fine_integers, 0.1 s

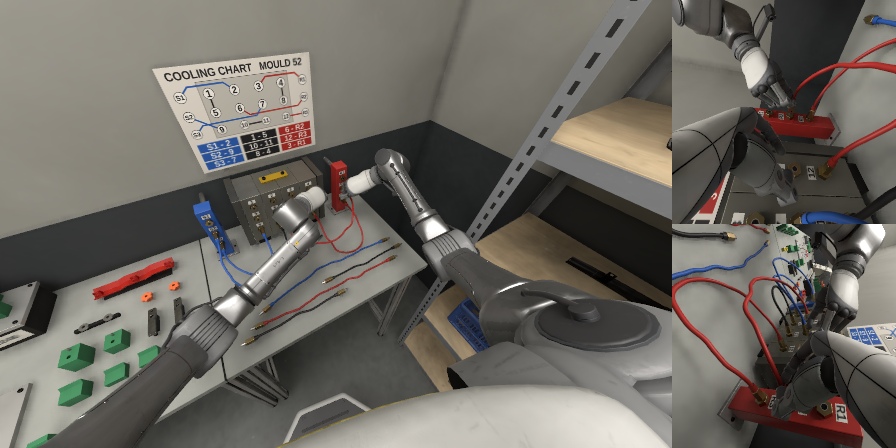R 787 -299 137, 63 10 -77, -16 99 0, 0, tips 18 40 122, 20 62 124, 7 49 68, -11 47 61. L 766 -144 158, 74 5 -67, -29 92 -25, 11, tips 17 -31 122, 18 -71 123, 7 -47 80, -11 -44 71. Base. Camera 134 -28 713, 65 -22 -73, -32 -95 0
78713,-29858,13654,-1914,24416,676,0,1798,4031,12219,1954,6198,12380,694,4862,6826,-1081,4651,6092,76552,-14436,15781,-4788,22638,-1425,1108,1651,-3128,12218,1815,-7050,12343,685,-4663,7989,-1059,-4382,7110,0,0,0

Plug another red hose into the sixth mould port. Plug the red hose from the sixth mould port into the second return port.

78694,-29852,13672,-1921,24414,680,0,1896,4825,11929,2082,5400,11978,692,4874,6815,-1080,4613,6094,76512,-14441,15813,-4788,22634,-1427,1098,1637,-3145,12218,1816,-7015,12332,681,-4689,7978,-1058,-4382,7120,3,1,-1
